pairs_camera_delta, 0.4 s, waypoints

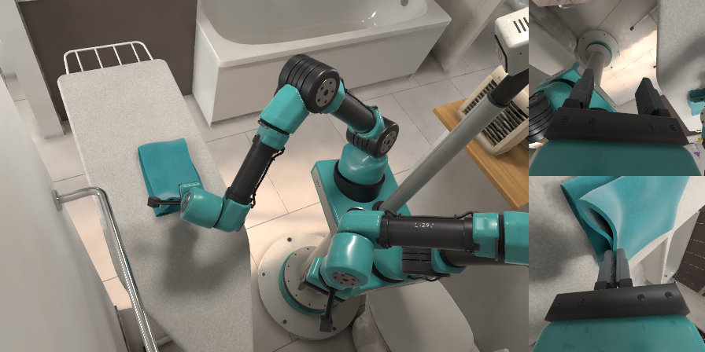R -217 60 1110, -34 -8 94, -13 -98 -13, 4. L 125 262 907, -20 52 83, -89 -44 7, 66. Camera 1939, 19 -52 -83

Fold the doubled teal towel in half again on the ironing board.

R: position x=-2 y=+20 z=+19 rotation rx=+2.7 ry=-0.4 rz=+0.9 grip=-4 | L: position x=+0 y=+0 z=+0
